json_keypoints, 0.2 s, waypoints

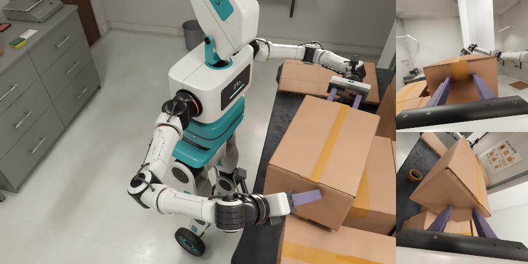R 545 -318 503, 38 81 -44, 69 7 72, 63. L 509 34 506, 10 -99 0, -99 -10 0, 64. Base. Camera 633 -843 1248, -44 54 -71, 81 59 -6
{"right": {"points": [498.9, -415.5, 555.5, 516.6, -320.8, 472.8, 573.6, -315.5, 532.6]}, "left": {"points": [496.4, 153.4, 506.7, 466.8, 29.7, 506.1, 550.6, 38.3, 506.2]}, "base": [0.0, 0.0, 0.000]}

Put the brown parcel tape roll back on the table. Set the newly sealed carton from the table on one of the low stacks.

{"right": {"points": [498.4, -400.6, 555.7, 512.9, -304.3, 474.0, 570.8, -298.4, 534.4]}, "left": {"points": [494.4, 141.4, 506.1, 465.0, 17.7, 505.5, 548.5, 26.3, 506.0]}, "base": [2.9, 0.0, 0.023]}
